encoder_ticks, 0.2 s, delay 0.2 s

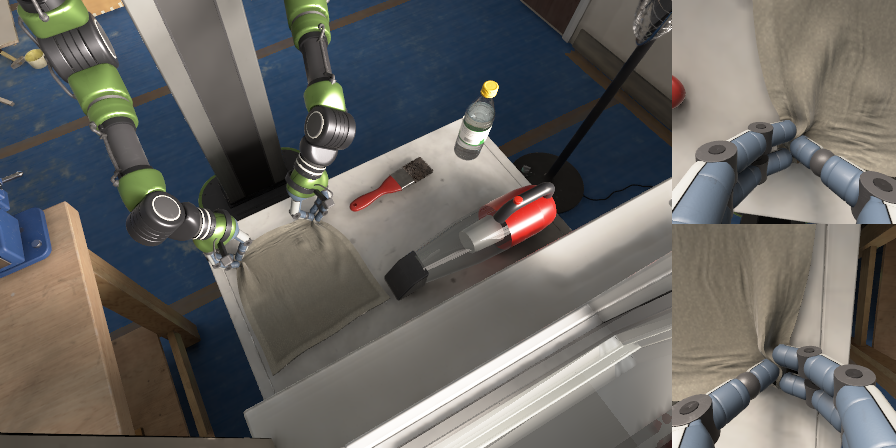R joints 0 -4 81 41 -78 73, 431 -151 798, 11 1 -99, 9 -100 0, 0, tips 0 -12 145, 12 0 145, -12 3 144. L joints -17 -7 83 40 -61 95, 415 58 797, 11 1 -99, 9 -100 0, 0, tips 0 13 144, 12 0 146, -12 0 145. Torso joints 771. Camera 866 -78 1633, -43 18 -89, 46 89 -5
2052,1997,2970,2517,1155,2880,0,0,-12,145,12,0,145,-12,3,144,1852,1972,2994,2508,1360,3126,0,0,13,144,12,0,146,-12,0,145,771

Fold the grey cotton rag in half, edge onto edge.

2051,1966,3037,2515,1147,2896,0,0,16,127,12,-21,132,-12,-15,134,1844,1944,3053,2492,1355,3139,0,0,-15,127,12,24,132,-12,19,133,770
